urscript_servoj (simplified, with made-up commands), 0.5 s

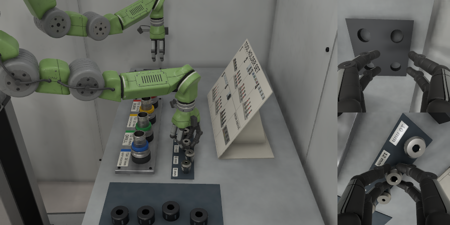R joints -18 22 39 25 32 -102 18, 585 -32 34, 1 0 -100, 84 54 0, 8, tips 18 -12 146, 18 12 145, -18 12 145, -18 -11 145. L joints 39 17 41 45 133 129 1, 485 523 118, 0 0 -100, 6 100 0, 52, tips 18 34 147, 18 -34 147, -18 -34 146, -18 35 147. Torso joints 821. Base. Camera 532 -1003 812, 0 83 -55, 100 -1 -3
right: servoj([-0.3164, 0.3772, 0.6733, 0.4387, 0.5540, -1.7870, 0.3077])
right: rq_move(238)
right: set_thumb([0.018, -0.012, 0.146])
right: set_index([0.018, 0.012, 0.145])
right: set_middle([-0.018, 0.012, 0.145])
right: set_ring([-0.018, -0.011, 0.145])
left: servoj([0.6785, 0.3019, 0.7125, 0.7845, 2.3294, 2.2586, 0.0153])
left: rq_move(150)
left: set_thumb([0.018, 0.034, 0.147])
left: set_index([0.018, -0.034, 0.147])
left: set_middle([-0.018, -0.034, 0.146])
left: set_ring([-0.018, 0.035, 0.147])
set_torso([0.821])
set_base([0.000, 0.000, 0.0000])

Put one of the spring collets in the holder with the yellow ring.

right: rq_move(255)
right: set_thumb([0.018, -0.008, 0.144])
right: set_index([0.018, 0.007, 0.144])
right: set_middle([-0.018, 0.007, 0.144])
right: set_ring([-0.018, -0.006, 0.144])
left: set_index([0.018, -0.034, 0.146])
left: set_ring([-0.018, 0.034, 0.147])
set_base([0.000, 0.000, -0.0001])
